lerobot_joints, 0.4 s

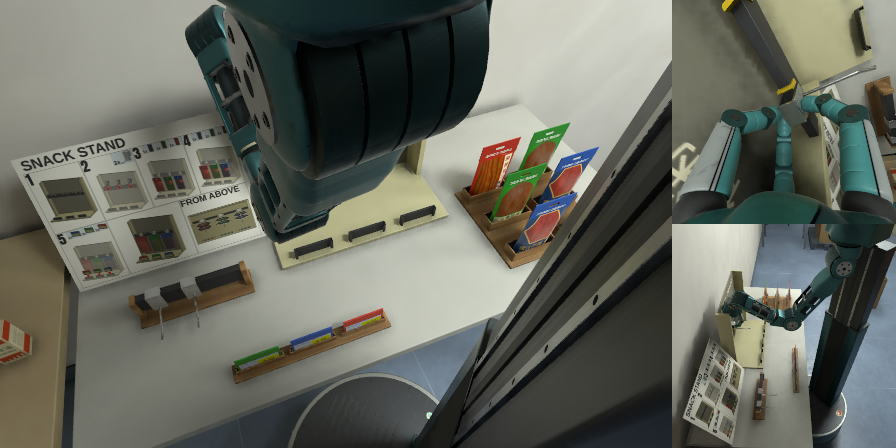R joints 36 25 100 -41 -93 -124, 419 -353 271, 10 -19 -98, 24 96 -16, 14, tips 0 -8 150, 27 16 152, -6 4 150. Torso joints 811. Base. Camera -6 175 765, 31 -54 -79, -89 -46 -3
{"j1.pos": 36.0, "j2.pos": 25.2, "j3.pos": 99.7, "j4.pos": -41.5, "j5.pos": -93.0, "j6.pos": -124.2, "grip.pos": 10, "thumb_x.pos": 0.0, "thumb_y.pos": -8.4, "thumb_z.pos": 149.8, "index_x.pos": 26.9, "index_y.pos": 15.5, "index_z.pos": 151.8, "middle_x.pos": -6.1, "middle_y.pos": 3.5, "middle_z.pos": 150.0, "t1.pos": 811.2, "forward.pos": 0.0, "left.pos": 0.0, "turn_left.pos": 0.0}

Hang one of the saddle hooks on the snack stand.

{"j1.pos": 36.0, "j2.pos": 24.5, "j3.pos": 98.1, "j4.pos": -41.4, "j5.pos": -91.1, "j6.pos": -122.5, "grip.pos": 0, "thumb_x.pos": 0.0, "thumb_y.pos": -4.2, "thumb_z.pos": 147.7, "index_x.pos": 13.4, "index_y.pos": 8.0, "index_z.pos": 147.3, "middle_x.pos": 2.5, "middle_y.pos": -1.3, "middle_z.pos": 144.8, "t1.pos": 811.2, "forward.pos": 0.3, "left.pos": 0.0, "turn_left.pos": 0.0}
